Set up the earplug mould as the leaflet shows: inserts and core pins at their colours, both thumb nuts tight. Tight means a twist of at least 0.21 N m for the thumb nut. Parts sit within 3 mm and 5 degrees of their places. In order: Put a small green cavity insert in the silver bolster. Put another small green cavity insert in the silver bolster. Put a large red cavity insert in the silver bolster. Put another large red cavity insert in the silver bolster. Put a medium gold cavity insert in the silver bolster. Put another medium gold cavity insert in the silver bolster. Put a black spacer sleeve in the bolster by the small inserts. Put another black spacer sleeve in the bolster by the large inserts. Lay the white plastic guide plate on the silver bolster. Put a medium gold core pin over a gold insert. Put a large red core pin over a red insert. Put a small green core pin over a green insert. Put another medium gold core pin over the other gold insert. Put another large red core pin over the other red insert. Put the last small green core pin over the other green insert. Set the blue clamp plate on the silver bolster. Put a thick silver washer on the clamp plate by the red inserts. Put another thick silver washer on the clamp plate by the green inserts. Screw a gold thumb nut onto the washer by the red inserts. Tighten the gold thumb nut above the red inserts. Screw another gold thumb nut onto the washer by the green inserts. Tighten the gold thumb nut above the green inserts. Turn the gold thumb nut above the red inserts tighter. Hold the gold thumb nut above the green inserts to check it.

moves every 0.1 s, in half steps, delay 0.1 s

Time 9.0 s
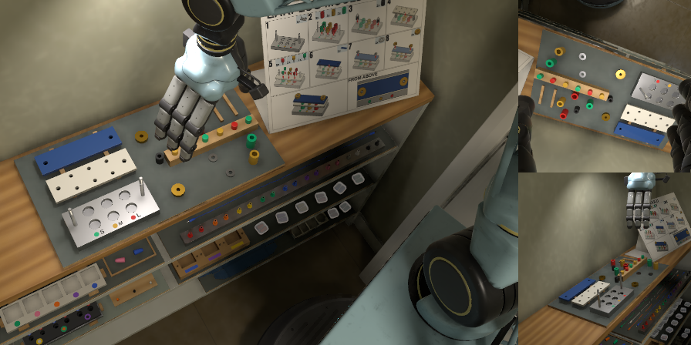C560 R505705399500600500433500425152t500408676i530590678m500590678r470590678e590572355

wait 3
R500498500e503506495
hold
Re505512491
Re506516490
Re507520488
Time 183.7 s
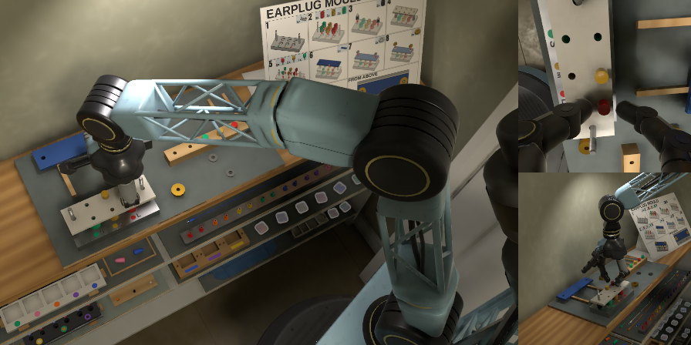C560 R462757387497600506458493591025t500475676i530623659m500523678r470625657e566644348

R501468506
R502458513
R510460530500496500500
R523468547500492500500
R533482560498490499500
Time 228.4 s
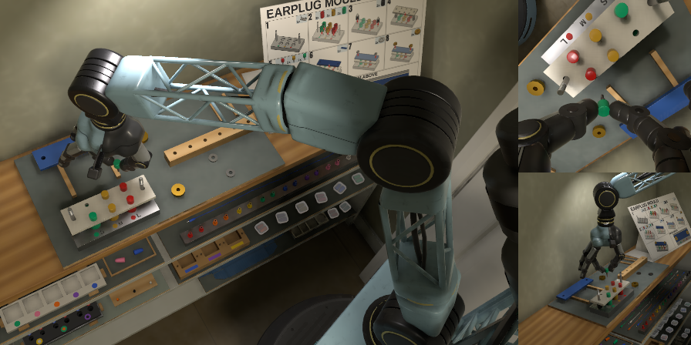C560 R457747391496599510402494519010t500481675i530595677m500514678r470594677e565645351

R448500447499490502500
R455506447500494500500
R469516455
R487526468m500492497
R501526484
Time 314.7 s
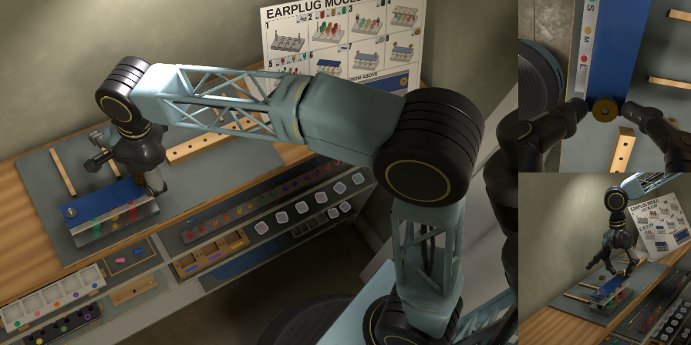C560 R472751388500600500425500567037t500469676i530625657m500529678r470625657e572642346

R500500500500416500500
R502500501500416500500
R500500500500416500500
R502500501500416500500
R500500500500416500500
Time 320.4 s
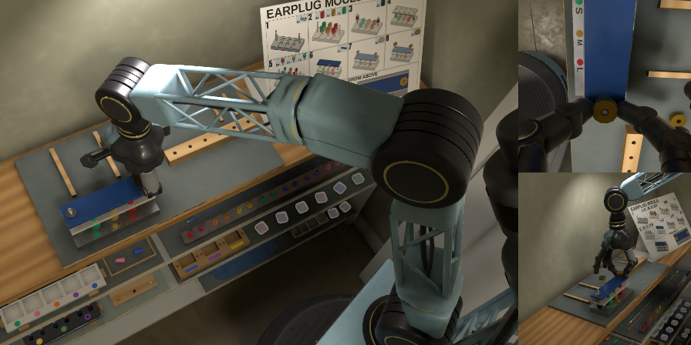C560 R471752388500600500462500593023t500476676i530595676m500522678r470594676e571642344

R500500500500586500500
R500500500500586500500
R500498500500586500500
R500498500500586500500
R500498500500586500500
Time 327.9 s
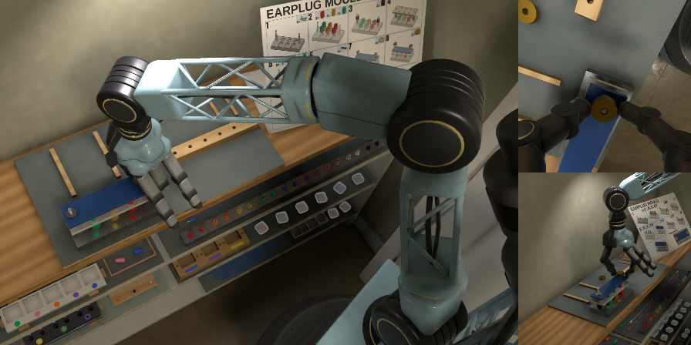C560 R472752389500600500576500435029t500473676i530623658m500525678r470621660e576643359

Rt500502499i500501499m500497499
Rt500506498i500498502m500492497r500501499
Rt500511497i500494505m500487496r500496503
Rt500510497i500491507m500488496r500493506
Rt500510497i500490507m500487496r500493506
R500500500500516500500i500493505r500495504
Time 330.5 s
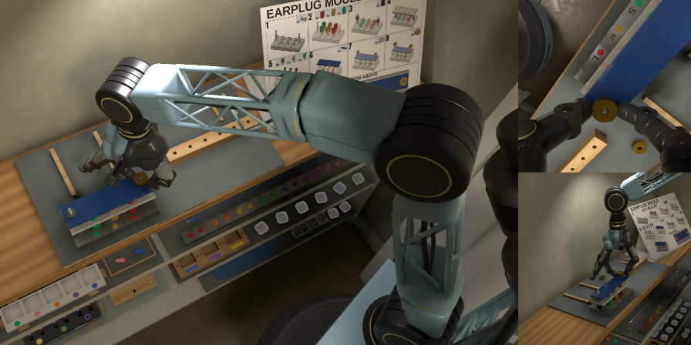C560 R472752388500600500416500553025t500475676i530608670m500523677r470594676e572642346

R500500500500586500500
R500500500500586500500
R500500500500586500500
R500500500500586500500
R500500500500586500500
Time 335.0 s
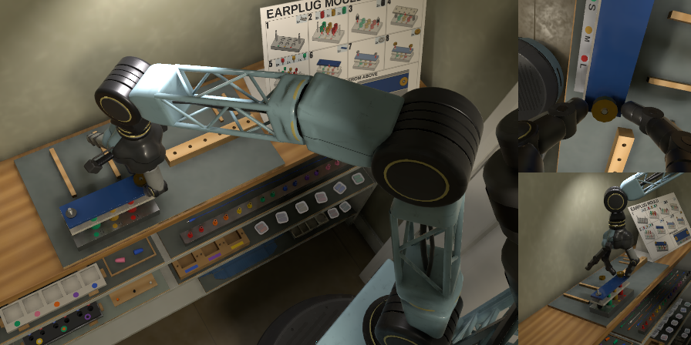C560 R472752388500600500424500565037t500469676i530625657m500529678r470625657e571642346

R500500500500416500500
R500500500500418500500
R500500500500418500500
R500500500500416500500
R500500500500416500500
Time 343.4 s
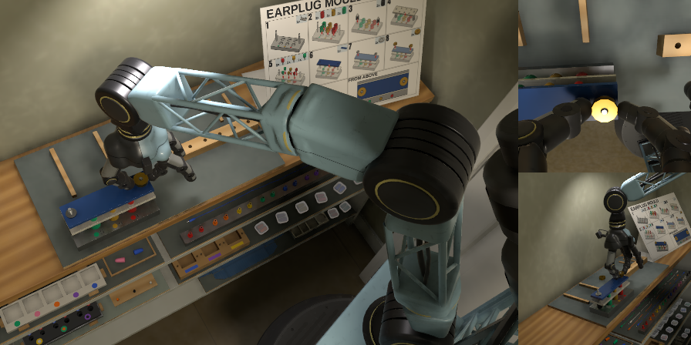C560 R472752389500600500590500543027t500474676i530595676m500524678r470595677e568642339

Ri500517491r500519490
Rt500497500i500517490r500524485
Ri500516489r500517488
Ri500514489r500510491
R500500500500494500500r500509492
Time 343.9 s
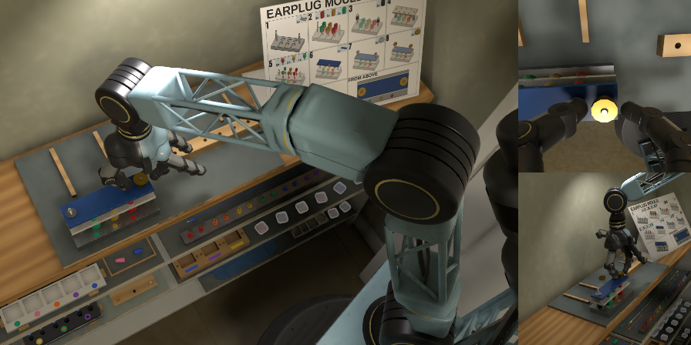C560 R472752389500600500590500543037t500469676i530616664m500529678r470616664e568642339

R500500500500474500500i500506495r500509492
R500500500500454500500r500509492
R502498501500434500500i500502499r500505496
R500498500500422500500r500504496
R500500500500418500500r500501499
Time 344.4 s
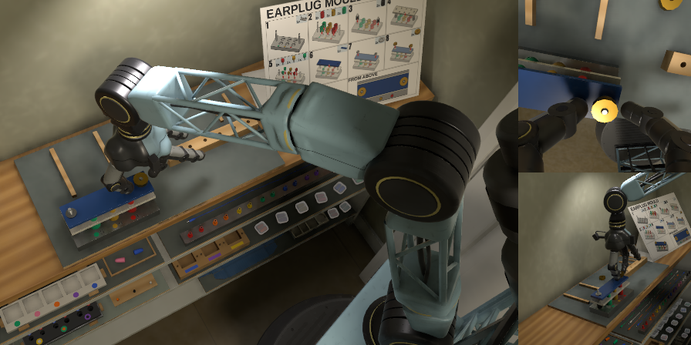C560 R472752389500600500566500575037t500469676i530625657m500529678r470624658e569642341

R500500500500416500500
R500500500500416500500i500501499
R500500500500416500500
R500500500500418500500
R502498501500418500500i500502498
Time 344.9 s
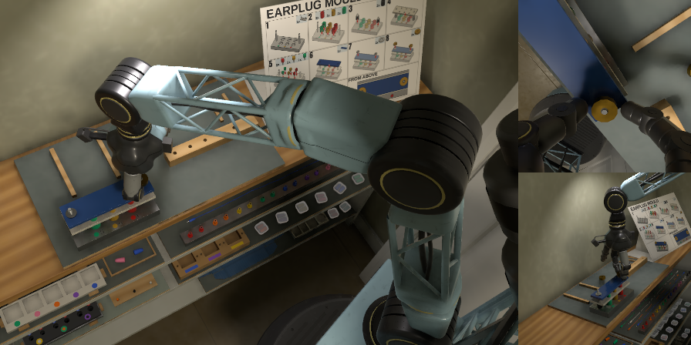C560 R471752389500600500494500600037t500469676i530623658m500529678r470625657e570642343

R500498500500416500500
R500500500500416500500
R500500500498418499500
R502500501498418499500
R500500500500418500500
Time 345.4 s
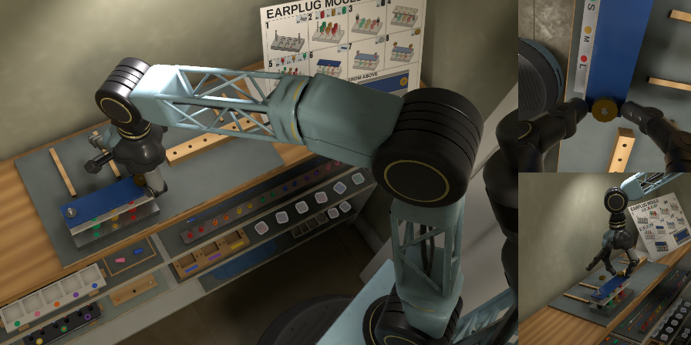C560 R472752388500600500425500566037t500469676i530623659m500529678r470625657e571642346

R501500498500416500500
R500500500500416500500
R500500500500418500500
R500498500500418500500
R502498501500416500500
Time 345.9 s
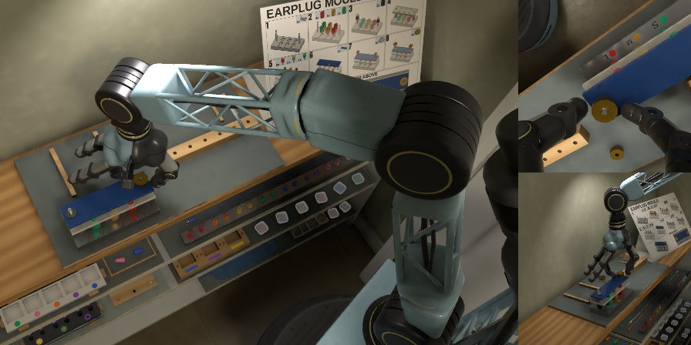C560 R472752388500600500400500494037t500469676i530623659m500529678r470625657e573642349

R500500500500416500500
R500500500500418500500
R500500500500418500500
R501500503500416500500
R500500500500414500500
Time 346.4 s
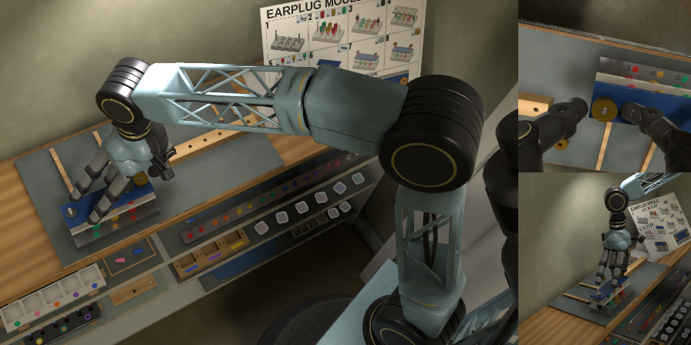C560 R472752389500600500434500425037t500469676i530623659m500529678r470625657e574642352

R500500500500414500500
R500500500500414500500
R500500500500414500500
R500500500500414500500
R500500500500414500500
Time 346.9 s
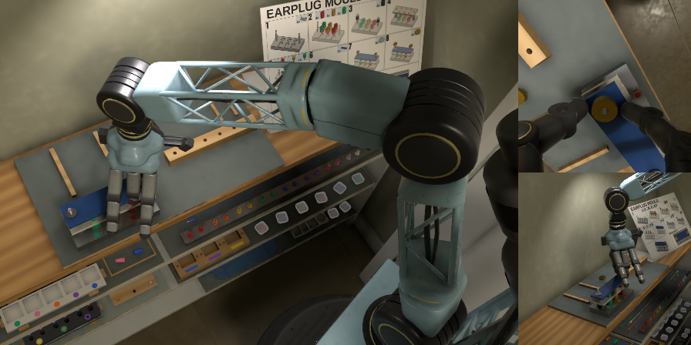C560 R472752389500600500510500400037t500469676i530623659m500529678r470625657e575643355

R500500500500412500500
R500500500500412500500
R502500501500420500500
R502498501500436500500
R501498498500456500500
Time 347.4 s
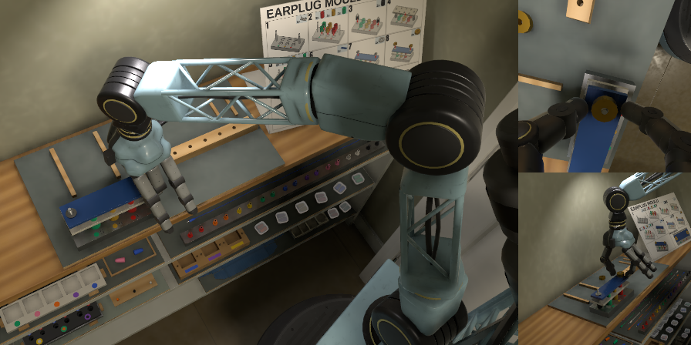C560 R472752389500600500577500437037t500469676i530623659m500529678r470625657e577643359

R500500500500480500500
hold
hold
hold
Rt500504500i500502498m500498500
Rt500506500m500496500
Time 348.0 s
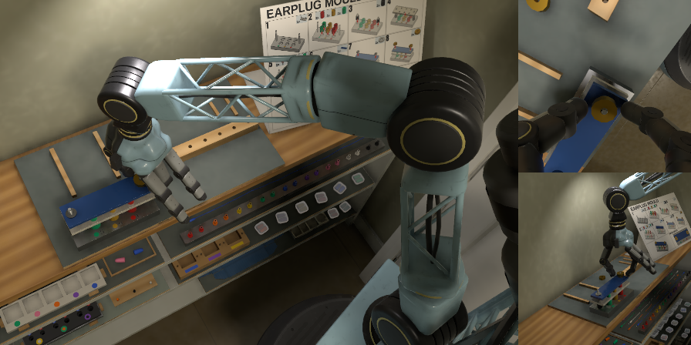C560 R472752389500600500585500448036t500469676i530623659m500529678r470625657e577643359

hold
Rt500505500m500496500
Rm500496500
Rt500502499m500499500
Rt500505498i500501499m500495498r500497502
Rt500508497i500497502m500490496r500493506
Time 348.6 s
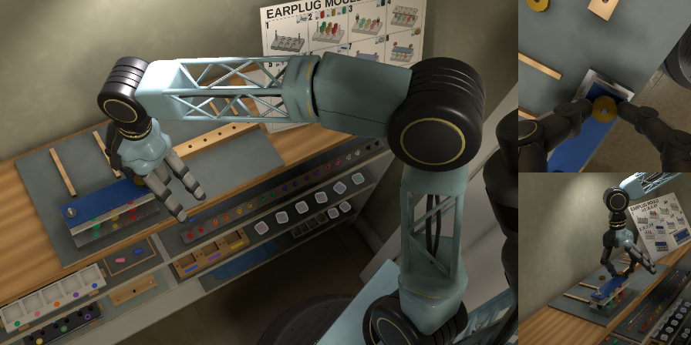C560 R472752390500600500585500448026t500474676i530622660m500524678r470624657e577643359

Rt500510497i500493506m500487496r500493506
Ri500492506m500488496r500492506
Rt500510497i500494504m500488496r500492506
Ri500495503r500492506
R501498498500508500500i500493504r500492505
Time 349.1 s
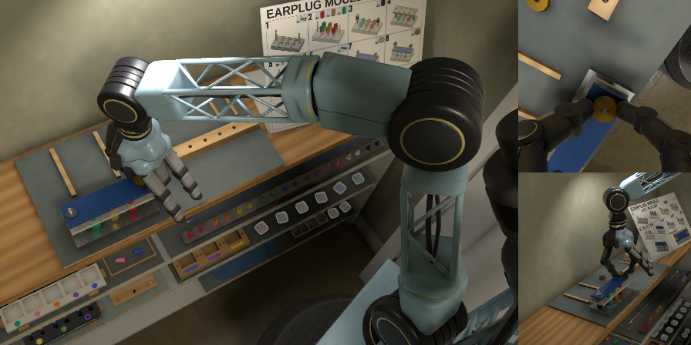C560 R472752390500600500585500448023t500476676i530611668m500522677r470613666e577643359

R500498500500526500500i500492505r500492505
R500498500500550500500i500492505r500492505
R501498498500572500500i500493504r500492505
R501498498500584500500
R500498500500584500500
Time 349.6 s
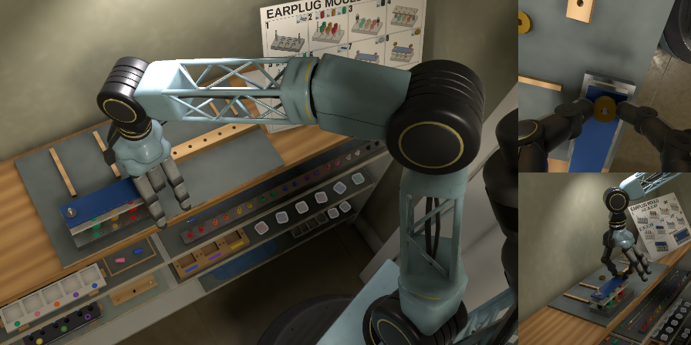C560 R472752389500600500556500417023t500476676i530601674m500522677r470602674e576643357

R500498500500580500500
R500498500500568500500i500498501
R500498500500550500500
R500498500500526500500
hold
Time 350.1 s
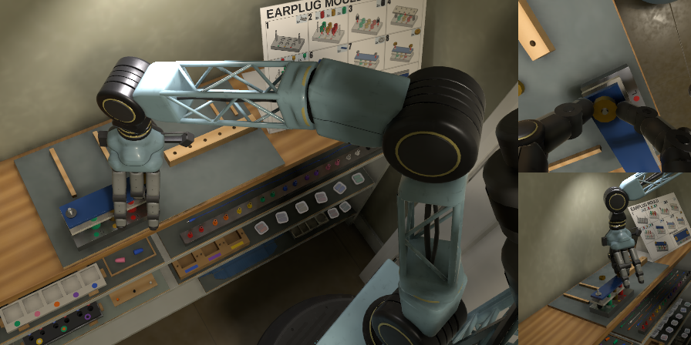C560 R472752389500600500498500400023t500476676i530598675m500522677r470599675e575643354

hold
R500498500500518500500
R500500500500540500500
R500500500500562500500
R500498500500576500500
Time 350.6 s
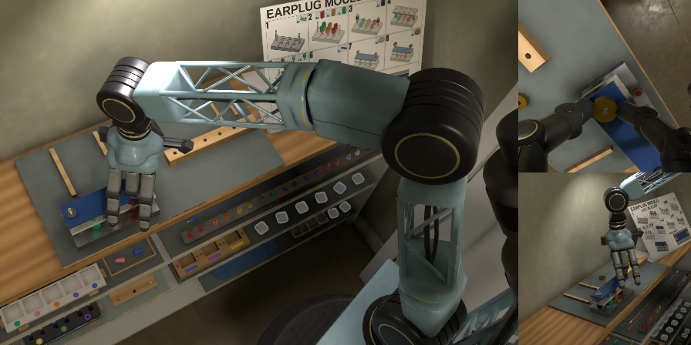C560 R472752389500600500477500403023t500476676i530598675m500522677r470599675e574642353

R500498500500584500500
R500500500500584500500
R500500500500574500500
R500498500500558500500
R500498500500538500500
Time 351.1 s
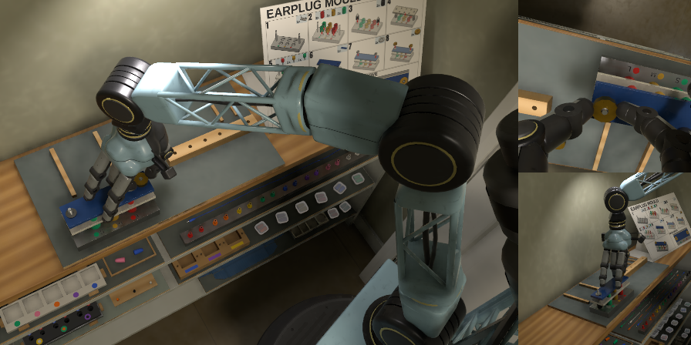C560 R472752389500600500418500442023t500476676i530598675m500522677r470599675e573642350

hold
hold
R500498500500502500500
R500498500500520500500
R500500500500540500500
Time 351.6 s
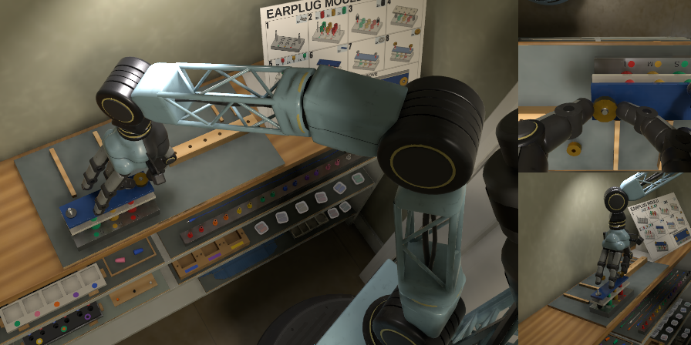C560 R472752389500600500411500454023t500476676i530598675m500522677r470599675e573642350

R500500500500560500500
R500498500500576500500
R500498500500584500500
R500498500500584500500
R500498500500574500500
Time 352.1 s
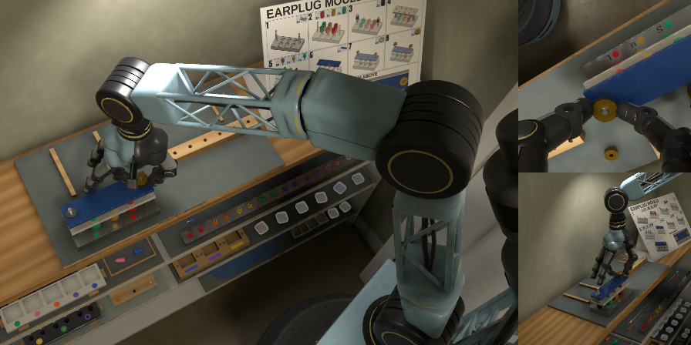C560 R472752388500600500401500517023t500476676i530598675m500522677r470599675e572642347

R500498500500558500500
R500498500500538500500
hold
hold
R500498500500502500500
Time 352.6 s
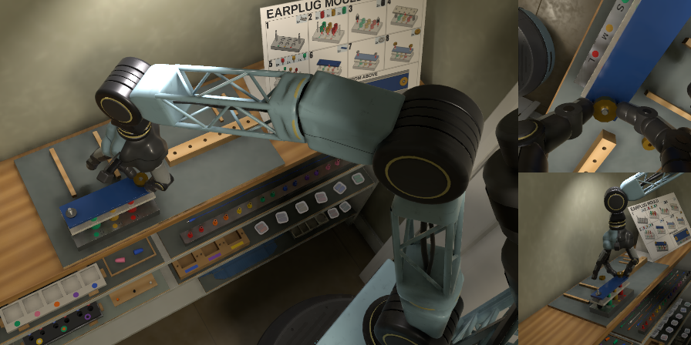C560 R472752388500600500415500552023t500476676i530598675m500522677r470599675e572642346

R500498500500520500500
R500498500500540500500
R500498500500560500500
R500500500500576500500
R500498500500584500500
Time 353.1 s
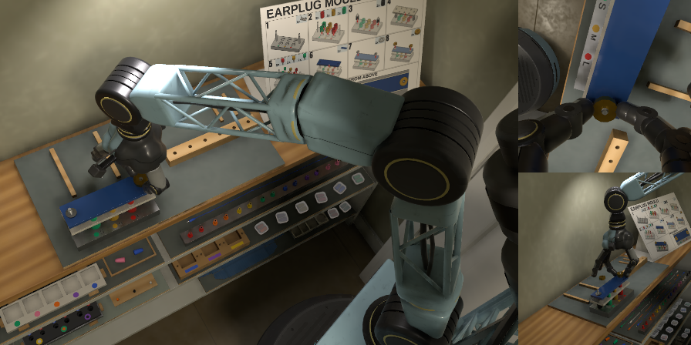C560 R472752388500600500438500578023t500476676i530598675m500522677r470599675e571642345

R500498500500584500500
R502498501500574500500
R502498501500558500500
R500498500500536500500
R500498500500516500500
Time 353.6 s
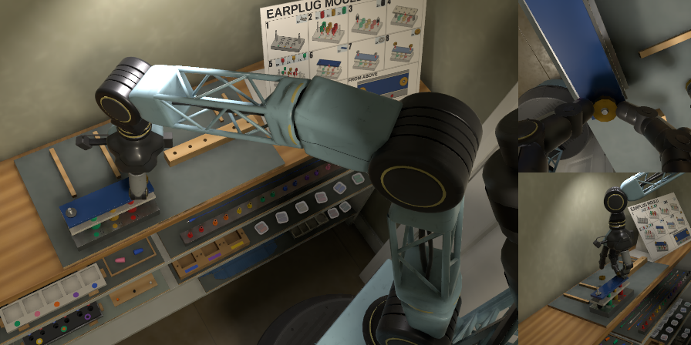C560 R471752389500600500499500600023t500476676i530598675m500522677r470599675e570642343

hold
hold
R502498501500518500500
R502498501500540500500
R500498500500562500500
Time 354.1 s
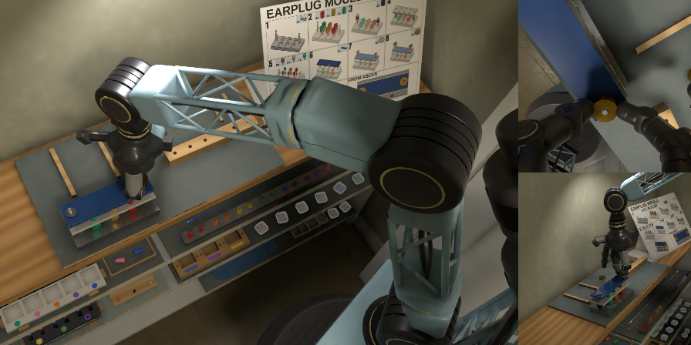C560 R471752389500600500512500599023t500476676i530598675m500522677r470599675e570642342

R500498500500576500500
R502498501500584500500
R500498500500584500500
R500498500500574500500
R501498498500560500500
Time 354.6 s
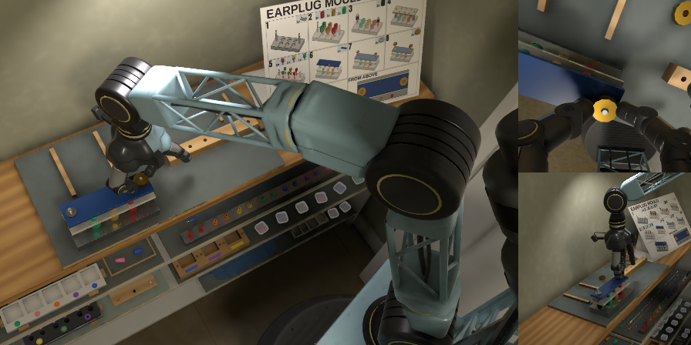C560 R471752389500600500575500567023t500476676i530598675m500522677r470599675e569642340

R501498498500538500500
hold
R500498500500502500500
hold
hold
hold
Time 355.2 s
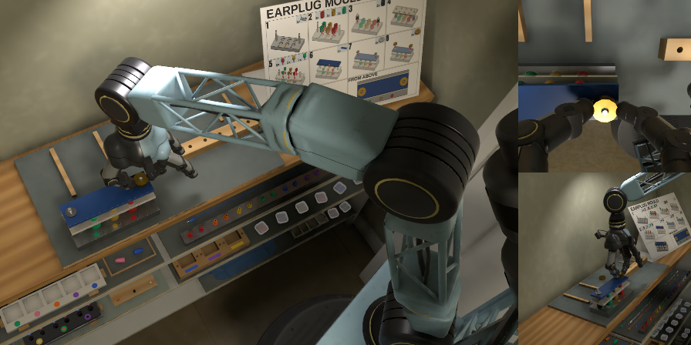C560 R471752389500600500588500548023t500476676i530598675m500522677r470599675e568642339

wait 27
Rt500506498i500499500m500492498
Rt500501500i500499500m500498500
Rt500499500i500501500m500501500
Ri500501500
Rt500499499m500501499
Rt500499500
Rt500496500m500503500
Rt500496500m500504500
Rt500496500i500503498m500503500r500503498
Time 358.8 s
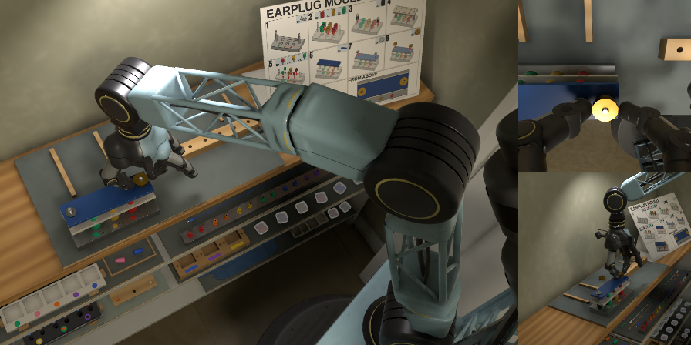C560 R471752389500600500588500548031t500472676i530598675m500527677r470599675e568642339

Rt500497500i500514492r500514492
Ri500516490m500501501r500519487
Ri500515490r500518487
R502500501500494500500
R502500501500476500500i500508494r500509493
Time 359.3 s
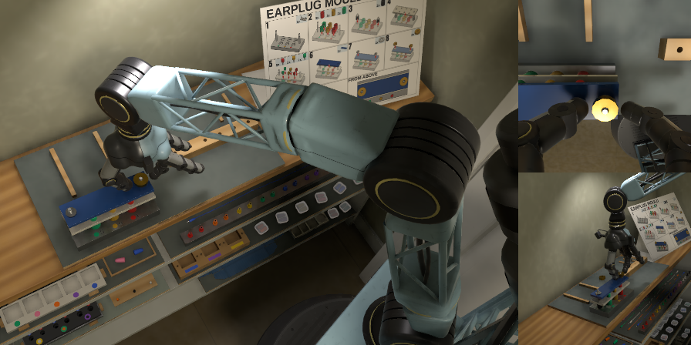C560 R471752389500600500587500549036t500469676i530612667m500529678r470616665e568642339

R500500500500454500500i500506495r500508493
R500500500500432500500i500505496r500509492
R500500500500418500500i500506495r500505496
R500500500500414500500i500507494r500505496
R501500498500414500500i500506495
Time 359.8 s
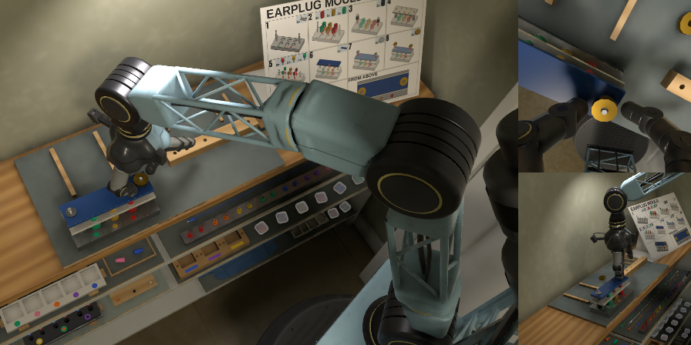C560 R471752389500600500541500591036t500469676i530622660m500529678r470623658e569642342

R500500500500414500500
R502500501500414500500i500502498
R500500500500414500500r500502498
R500500500500414500500
R500500500500414500500
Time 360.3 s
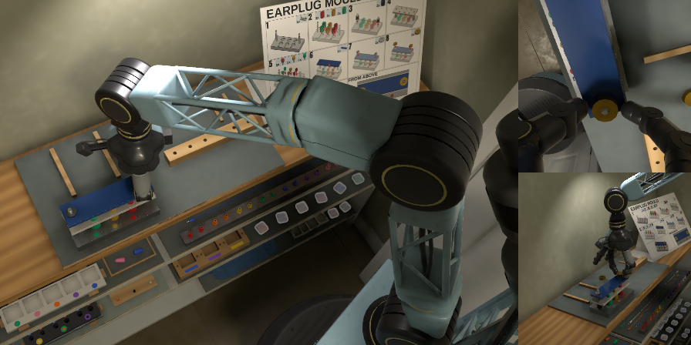C560 R471752388500600500462500592036t500469676i530624657m500529678r470623659e571642344

R500500500500414500500
R502498501500416500500
R502498501500416500500
R500500500500414500500
R500500500500414500500
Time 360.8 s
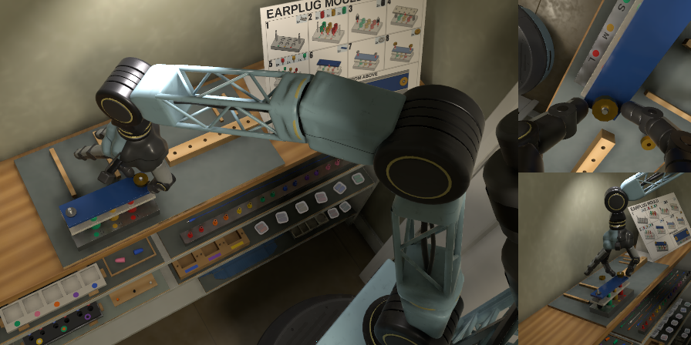C560 R472752388500600500407500536036t500469676i530625657m500529678r470623659e572642347

R500500500498414499500
R502500501498414499500
R500500500500414500500
R500498500500414500500
R500498500500414500500
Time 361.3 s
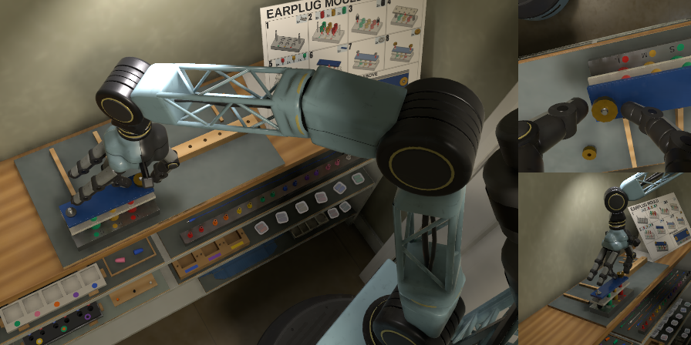C560 R472752388500600500410500457036t500469676i530625657m500529678r470623659e573642350

R500500500500414500500
R500500500500414500500
R500500500500416500500
R500500500500416500500
R500500500500414500500
